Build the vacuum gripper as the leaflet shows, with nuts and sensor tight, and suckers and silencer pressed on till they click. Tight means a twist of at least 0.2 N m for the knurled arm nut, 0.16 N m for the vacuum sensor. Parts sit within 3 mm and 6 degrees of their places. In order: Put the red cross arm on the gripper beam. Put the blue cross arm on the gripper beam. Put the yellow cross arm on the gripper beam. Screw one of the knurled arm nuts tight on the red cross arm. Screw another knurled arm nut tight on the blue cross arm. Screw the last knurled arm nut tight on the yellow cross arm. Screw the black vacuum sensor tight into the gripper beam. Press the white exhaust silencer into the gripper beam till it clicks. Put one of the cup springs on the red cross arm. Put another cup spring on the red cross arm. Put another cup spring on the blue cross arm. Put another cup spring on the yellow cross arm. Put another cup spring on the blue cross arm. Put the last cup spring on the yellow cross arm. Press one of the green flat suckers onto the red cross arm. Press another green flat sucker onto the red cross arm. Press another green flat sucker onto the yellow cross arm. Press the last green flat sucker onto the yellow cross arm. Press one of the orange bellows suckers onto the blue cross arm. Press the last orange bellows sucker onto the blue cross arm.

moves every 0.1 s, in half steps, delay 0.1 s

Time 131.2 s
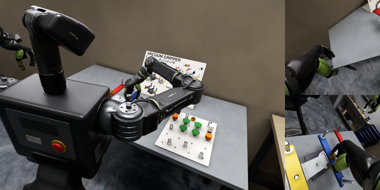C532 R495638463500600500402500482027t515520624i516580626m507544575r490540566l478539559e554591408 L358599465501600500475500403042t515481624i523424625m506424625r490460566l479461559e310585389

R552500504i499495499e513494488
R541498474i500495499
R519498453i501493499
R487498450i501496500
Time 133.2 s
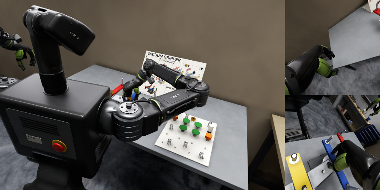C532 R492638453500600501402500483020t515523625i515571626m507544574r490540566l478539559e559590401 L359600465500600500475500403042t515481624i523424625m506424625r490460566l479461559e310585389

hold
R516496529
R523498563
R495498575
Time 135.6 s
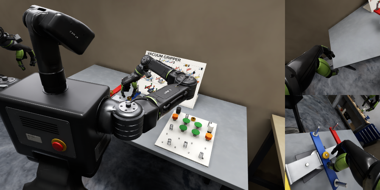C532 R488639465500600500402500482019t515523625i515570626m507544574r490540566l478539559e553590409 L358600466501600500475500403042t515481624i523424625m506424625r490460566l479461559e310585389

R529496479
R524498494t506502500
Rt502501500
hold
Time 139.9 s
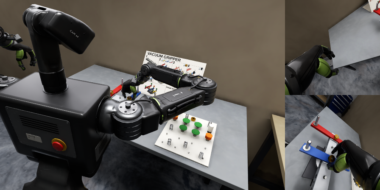C532 R490637460500600500416500555024t514520625i515574625m506544572r491539563l478540556e563583394 L359600466500600500475500403042t515481624i523424625m506424625r490460566l479461559e310585389

R524440494500506500500r500500502l500500502
R546446491500514500500t501500500r499501501
R566460489500526500500r500501501e524482449
R578474488500534500500r500501501l500500501e525484439
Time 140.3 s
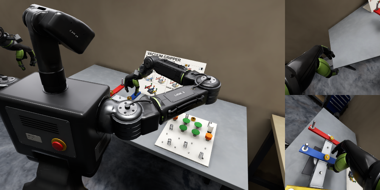C532 R497626459500600500420500561024t515520625i515574625m507544574r490540565l478540558e567579387 L359600466501600500475500403042t515481624i523424625m506424625r490460566l479461559e310584388

R586482487500538500500
R591484487500538500500
R591486487500538500500l501499501
R591490487499538499500
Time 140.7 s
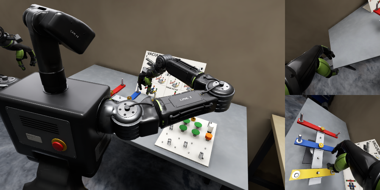C532 R516622457500600500441500581024t515520625i515574625m507544574r490540566l478540559e571579373 L359599465500600500475500403042t515481624i523424625m506424625r490460566l479461559e310584388

R591498487499538499500
R593506489500538500500t500499500i500501500
R593518489500536500500
R594528487501536499500
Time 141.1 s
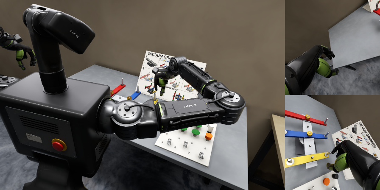C532 R535623455500600500466500594025t515520625i515574625m507544574r490540566l479539560e574582362 L359599465500600500475500403042t515481624i523424625m506424625r490460566l479461559e310584388

R596540486500538497500
R596548486499538499500
R594552487500538500500e499508469
R593552489500538500500
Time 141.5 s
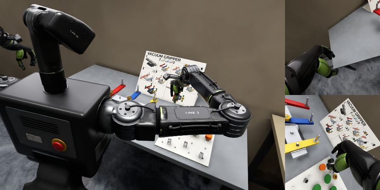C532 R556632452500600500494500600025t515519625i515575625m507544574r490540566l479539560e574586353 L359599465500600500475500403042t515481624i523424625m506424625r490460566l479461559e310585389

R593548489501538499500
R588550487501538499500
R578546491499536499500
R564540493499532499500
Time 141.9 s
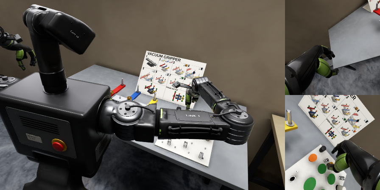C532 R575643449500600500522500598025t515519625i515575625m507544574r490540566l479539560e574588350 L359599465500600500475500403042t515481624i523424625m506424625r490460566l479461559e310585389

R547536495501520499500
R529530496
R514518498
hold
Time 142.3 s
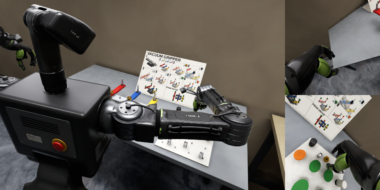C532 R584651448500600500534500594025t515519625i515575625m507544574r490540566l479539560e574589351 L359599465500600500475500403042t515481624i523424625m506424625r490460566l479461559e310585389

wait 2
R499498499
R499498499
R497498500
hold
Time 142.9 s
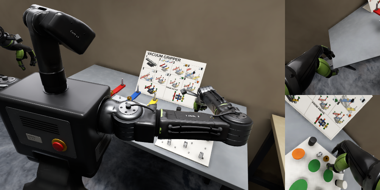C532 R585651448500600500534500594025t515519625i515575625m507544574r490540566l479539560e574589351 L359599465500600500475500403042t515481624i523424625m506424625r490460566l479461559e310585389

hold
hold
R500520503
R501540507
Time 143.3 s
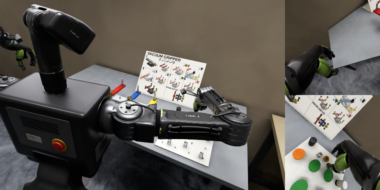C532 R584653449501600500534499594025t515519625i515575625m507544574r490540566l479539560e574589351 L359599465500600500475500403042t515481624i523424625m506424625r490460566l479461559e310585389

R503546506
R503540503
R500524500
R499508499
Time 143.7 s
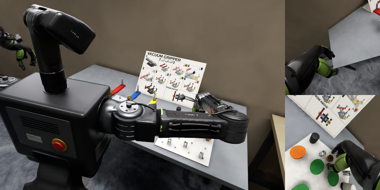C532 R585661450500600500533500594025t515519625i515575625m507544574r490540566l479539560e574591354 L359599465500600500475500403042t515481624i523424625m506424625r490460566l479461559e310585389

R499500499
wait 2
Rt500504500i500496500
Rt500505499i500497500
Rt500504500i500496500
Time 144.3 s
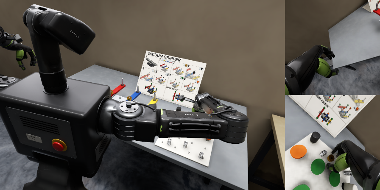C532 R585661450500600500534500594023t515521625i515573625m507544574r490540566l479539560e574591354 L359599465500600500475500403042t515481624i523424625m506424625r490460566l479461559e310585389

Rt500504499i500497499
Rt500499500i500501500
Rt500504499i500496499m500500499r500500499l500500499
Rt500503501i500498501m499500500r499500500l500501500
Rl500501500
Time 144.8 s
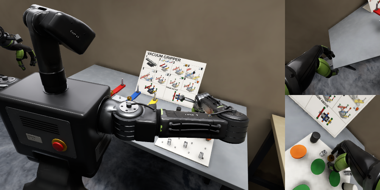C532 R585661450500600500534500594017t515525624i515569625m507544574r490540566l479539559e574591354 L359599465500600500475500403042t515481624i523424625m506424625r490460566l479461559e310585389

Rt500503501i500498501m500500501r500500501l500500501
Rt500505500i500495500
Rt500506500i500494500
Rt500502499i500498499
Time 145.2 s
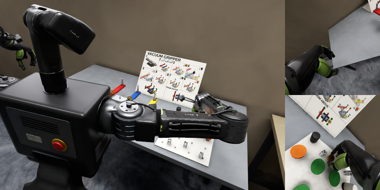C532 R585661450500600500534500594012t515529625i515567626m506544574r490540566l479539560e574591354 L359599465500600500475500403042t515481624i523424625m506424625r490460566l479461559e310585389

Rt500506498i500494498m500500499r500500499l500500499
Rt500511497i501489497m500500497r500500497l500500497
Rt501514496i502486496l501500497
R500488500m500500497r500500497
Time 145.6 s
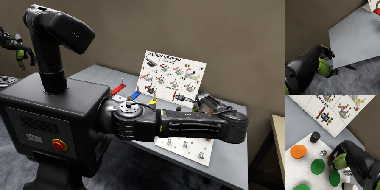C532 R585662450500600500534500594010t515530624i515566625m506544573r490540565l478539558e574591354 L359599465500600500475500403042t515481624i523424625m506424625r490460566l479461559e310585389

R500474500t501514496m500500497r500500497l501501497
R499454499m500500497r500500497
R493440498500498500500m500500497r500500497
R479440498500490500500m500500497r500500497l500500498
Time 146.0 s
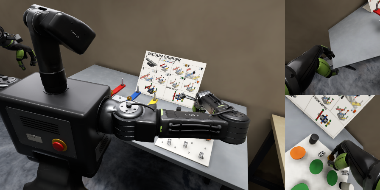C532 R585655450501600500533499594010t515530624i515565625m507544569r490540561l479540555e574589352 L359599465500600500475500403042t515481624i523424625m506424625r490460566l479461559e310585389

R467448500500482500500
R463464498500472500500m500500497r500501497l500500498
R463476498500464500500
R465482497499462501500m500500497l500501498
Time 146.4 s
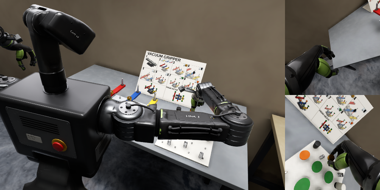C532 R578645449501600500518499598010t515530624i515565625m507544566r491541558l479540553e574589350 L359599465500600500475500403042t515481624i523424625m506424625r490460566l479461559e310585389

R462480497499462501500m500501498r499501499
R458482498500462500500e498492504
R455482498500462500500e498492507
R455482498500462500500m500500499r500501499l500501500e500494508
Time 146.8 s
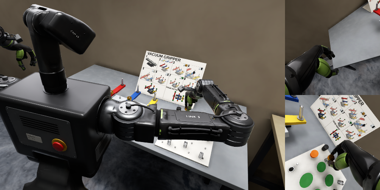C532 R569642449501600500489500599010t515530624i515565625m507545563r490541557l478541551e574587351 L359599465500600500475500403042t515481624i523424625m506424625r490460566l479461559e310584388

R453484496500462500500e500498508
R453482496500460500500e501498513
R456482497499460501500e499494517
R456482497500462503500
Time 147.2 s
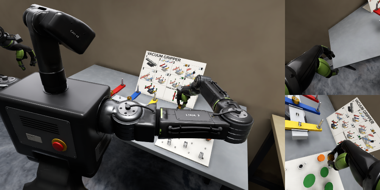C532 R559638448501600500460500592010t515530624i515565625m507545562r490542556l478542551e574587353 L359599465500600500475500403042t515481624i523424625m506424625r490460566l479461559e310584388

R455484498501462501500
R453484496500462500500
R453482496500462500500
R453482496500462500500
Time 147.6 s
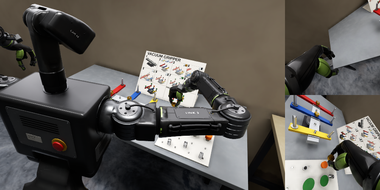C532 R550635448501600501436500577010t515530624i515565625m507545562r490542556l478542551e574586357 L359599465500600500475500403042t515481624i523424625m506424625r490460566l479461559e310584388

R456482497499462501500
R456482497499462501500
R455482498500462500500
R455484495500462500500
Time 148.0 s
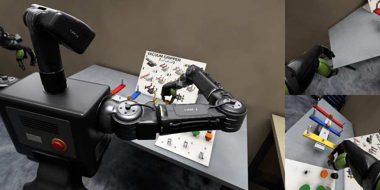C532 R540631447500600501417500555010t515530624i515565625m507545562r490542556l478542551e574585364 L359599465500600500475500403042t515481624i523424625m506424625r490460566l479461559e310584388

R455484495500462500500
R456482497500462500500e491484541
R458482498499462501500
R460484498499462501500
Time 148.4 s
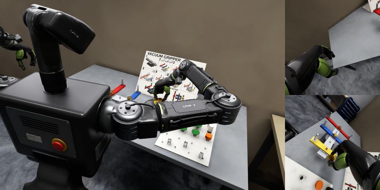C532 R530628447500600501404500529010t515530624i515565625m507545562r490542556l478542551e572582372 L359600465500600500475500403042t515481624i523424625m506424625r490460566l479461559e310585389

R463490495500462500500
R470492497500464500500
R476494497500468500500
R473498497500480500500
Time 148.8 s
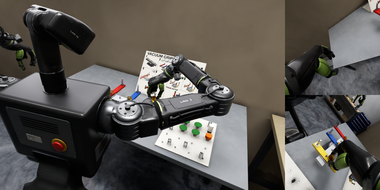C532 R523626447500600500400500502010t515530624i515565625m507545562r490542556l478542551e570582380 L359599466500600500475500403042t515481624i523424625m506424625r490460566l479461559e310585389

R473502497500492500500
R483514496
R492522497
R499516499
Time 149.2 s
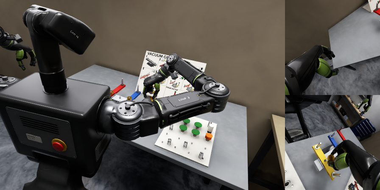C532 R518628446500600500400500495010t515530624i515565625m507545562r490542556l478542551e569583382 L359600466500600500475500403042t515481624i523424625m506424625r490460566l479461559e310585389

R501504499
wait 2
R500498497
hold
R503498497
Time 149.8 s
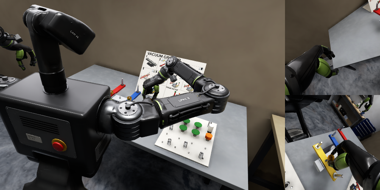C532 R518630446500600500400500496010t515530624i515565625m507545562r490542556l478542551e569583382 L359599466500600500475500403042t515481624i523424625m506424625r490460566l479461559e310585389

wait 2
R500498497
hold
R500500497
R501504499
R504506499500498500500
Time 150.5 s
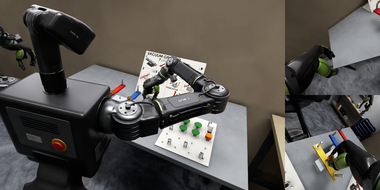C532 R518630446500600500400500496010t515530624i515565625m507545562r490542556l478542551e569584382 L359599466500600500475500403042t515481624i523424625m506424625r490460566l479461559e310585389

R504508499
R503508500
R501508499
R501508499
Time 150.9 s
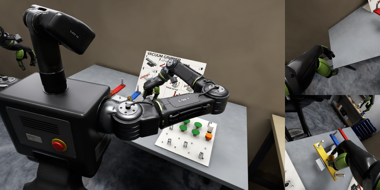C532 R519632447500600500400500495010t515530624i515565625m507545562r490542556l478542551e569584382 L359599466500600500475500403042t515481624i523424625m506424625r490460566l479461559e310585389

R500508497
R501508499
R501508499
R500508497e500496500
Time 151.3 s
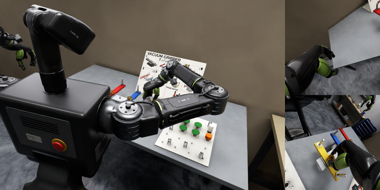C532 R519634447500600500400500495010t515530624i515565625m507545562r490542556l478542551e569585382 L359599466500600500475500403042t515481624i523424625m506424625r490460566l479461559e310585389

R500508497
R500508497
R500510497
R500506497
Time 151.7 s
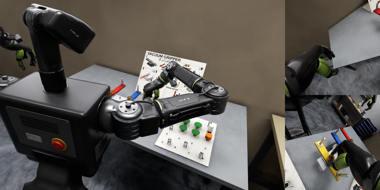C532 R519637447500600500400500495010t515530624i515565625m507545562r490542556l478542551e569585382 L359600466500600500475500403042t515481624i523424625m506424625r490460566l479461559e310584388

R500498497
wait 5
R501498499t501513496i502488497r500501500
R510498499t501506499i501494499
R518498502t500499500i500500499r500499500
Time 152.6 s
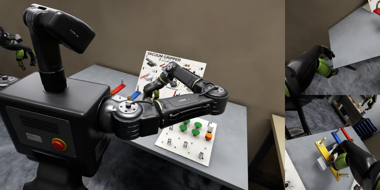C532 R519637447500600500400500495010t515530624i515566625m507545562r490543556l478542551e569585382 L359600466500600500475500403042t515481624i523424625m506424625r490460566l479461559e310584388

R527500518t500496500i500501499r500499500
R537500531t499493500i500501499
R547500522t500489500i501502499m500499503r500499502l500499502
R554502497m500499506r500499504
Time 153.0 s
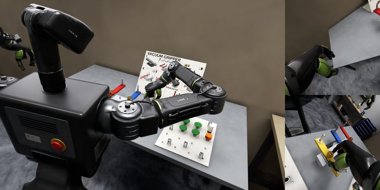C532 R524637451499600500400500495019t515527624i514576626m507545562r490542556l478542551e568586385 L358600465501600500475500403042t515481624i523424625m506424625r490460566l479461559e310584388

R538500468m500500507l501498505
R514500450i502496500m500500506r500499506l500499504
R482500451m499500506l500500503
R459502470r500500504l500500503e503496489
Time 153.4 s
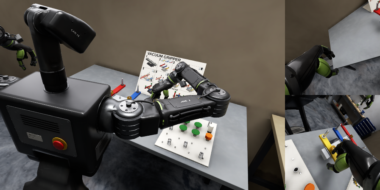C532 R530637445500600500400500495023t515520624i515571624m507544570r490540562l478540556e571587377 L359599466500600500474500403042t515481624i523424625m506424625r490460566l479461559e310584388

R453500502i500506501r500500502e493492520
R466498531i500503501m500500501r500500502
R491498546i499504501
R518500546i498501500l501499501
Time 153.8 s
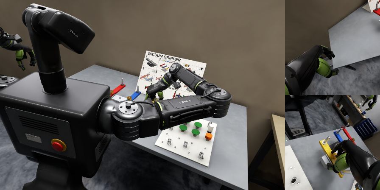C532 R522637446500600500400500494026t515519624i517577626m506544574r490540566l478540559e569586383 L359599465500600500475500403042t515481624i523424625m506424625r490460566l479461559e310584388

R540500523
R549500491i499497499
R536498465i500495500
R514498450i501495500
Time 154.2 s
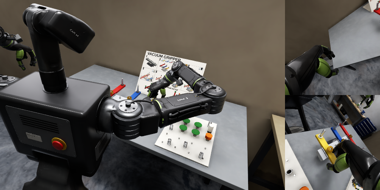C532 R530637451500600501400500495027t515519624i513579625m506544574r490540566l479539559e570586381 L359600466500600500475500403042t515481624i523424625m506424625r490460566l479461559e310584388

R483500448i502497500
R460500468i501502500m500500501e503492486
R455498504i500503500e495494515
R465498532i500503500e487496539
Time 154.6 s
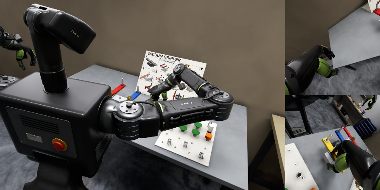C532 R526637442500600501400500495024t515519624i516573625m506543574r490540566l479539559e571586378 L359599465500600500474500403042t515481624i523424625m506424625r490460566l479461559e310584388

R491500543i499504500
R521500546i498502500
R541500525i498498500
R548500497i499494500
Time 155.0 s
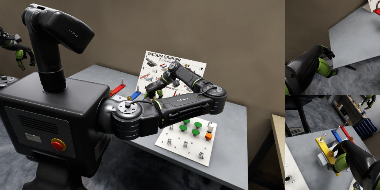C532 R525637451500600500400500494028t515519624i515580625m506543574r490540566l479539559e568586385 L358600466501600500475500403042t515481624i523424625m506424625r490460566l479461559e310584388

R534498466
R515498448i502492500
R483500448i502496500
R460500468
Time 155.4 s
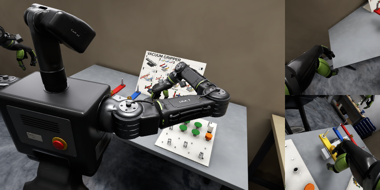C532 R530637445500600500400500496023t515519624i515571625m506543574r490540566l479539559e571587377 L359599466500600500475500403042t515481624i523424625m506424625r490460566l479461559e310584388

R456500502i500502501
R465500530i500504500e487490536
R489500545i499504500e485492540
R519500548i498503500
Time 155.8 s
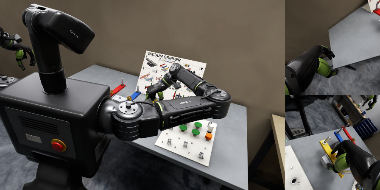C532 R522637446500600500400500494025t515519624i517576626m506543574r490540566l479539559e569586383 L359599465500600500474500403042t515481624i523424625m506424625r490460566l479461559e310585389

R541500525
R551500497i499495500
R537500466i500494500
R515500448i502492499
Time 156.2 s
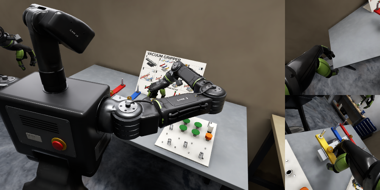C532 R529637451500600501400500495027t515519624i513580626m506543574r490540566l479539559e570586382 L359600466500600500475500403042t515481624i523424625m506424625r490460566l479461559e310584388

R483502445i502495499
R462500467i501502500
R456500502i500504501
R466500531i499504501e489492532
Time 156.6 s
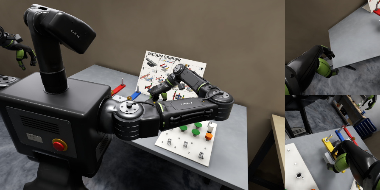C532 R526638442500600501400500495023t515519624i516571625m506543574r490540566l479539559e571587378 L359599465500600500475500403042t515481624i523424625m506424625r490460566l479461559e310584388

R492500545i499504501
R519500548i498503500
R540500526
R550500498i499495499
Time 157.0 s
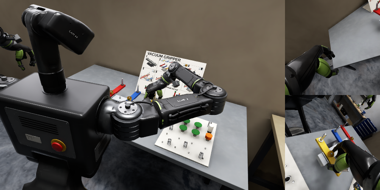C532 R524638451500600500400500494027t515519624i515580626m506543574r490540566l479539559e568586385 L358600466501600500475500403042t515481624i523424625m506424625r490460566l479461559e310585389

R535498468i500495500
R515498448i502493500
R483500445i502496500
R461502466
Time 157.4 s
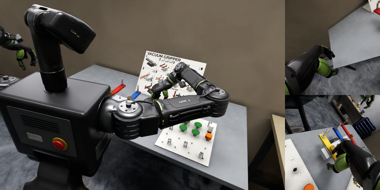C532 R530638445500600501400500496022t515519624i515570625m506543574r490540566l479539559e571587377 L359599466500600500474500403042t515481624i523424625m506424625r490460566l479461559e310585388

R455500501i500504501e495494515
R465500530i500503500e487492539
R491500546i499504500
R519500548
